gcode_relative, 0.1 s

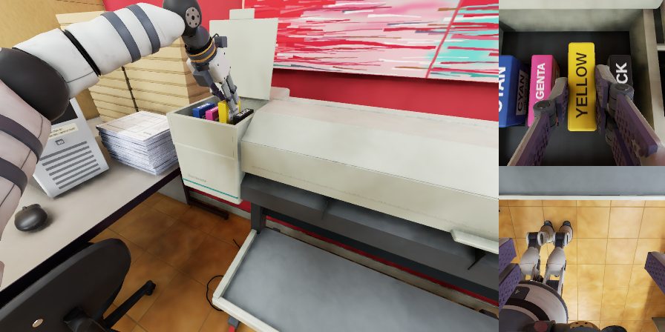R 345 -220 653, 0 0 -100, 0 -100 0, 120. L 609 353 555, 58 0 -82, 0 -100 0, 25. Camera 127 40 710, 74 37 -56, 45 -89 0

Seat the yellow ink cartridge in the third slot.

T2 G91 G1 X0.5 Y0.0 Z-4.2 A0.0 B0.0 C0.0 S0.0
